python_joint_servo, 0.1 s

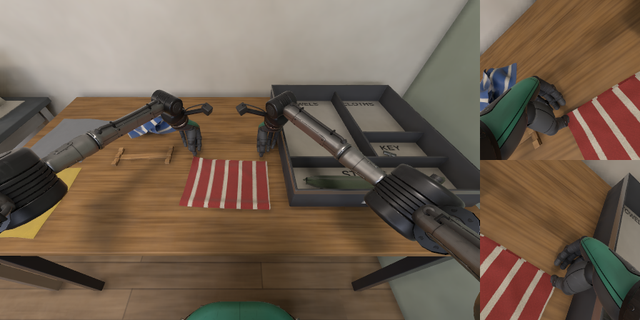R joints 61 16 -54 63 41 -75 39, 609 -76 43, -29 9 -95, 96 -2 -30, 18, tips 15 30 124, 21 63 126, 4 63 126, -13 64 122, -27 66 109. L joints 69 29 -71 63 62 -66 30, 616 159 41, -30 -6 -95, -95 7 30, 18, tips 15 -30 124, 21 -64 125, 4 -63 125, -13 -63 122, -28 -66 109. Torso joints 282. Base. Head 0 43. Camera 120 0 535, 67 0 -74, 0 -100 0
right.servo_j([1.058, 0.274, -0.945, 1.095, 0.717, -1.318, 0.680])
right.gripper.move(0.018)
right.move_thumb(0.015, 0.030, 0.124)
right.move_index(0.021, 0.063, 0.126)
right.move_middle(0.004, 0.063, 0.126)
right.move_ring(-0.013, 0.064, 0.122)
right.move_little(-0.027, 0.066, 0.109)
left.servo_j([1.213, 0.502, -1.234, 1.092, 1.077, -1.153, 0.530])
left.gripper.move(0.018)
left.move_thumb(0.015, -0.030, 0.124)
left.move_index(0.021, -0.064, 0.125)
left.move_middle(0.004, -0.063, 0.125)
left.move_ring(-0.013, -0.063, 0.122)
left.move_little(-0.028, -0.066, 0.109)
torso.move(0.282)
base.move(0.000, 0.000, 0.000)
head.move(-0.001, 0.749)

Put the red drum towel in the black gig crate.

right.servo_j([1.032, 0.329, -0.945, 1.229, 0.689, -1.314, 0.706])
right.gripper.move(0.019)
left.servo_j([1.202, 0.575, -1.224, 1.215, 1.029, -1.127, 0.606])
left.gripper.move(0.019)
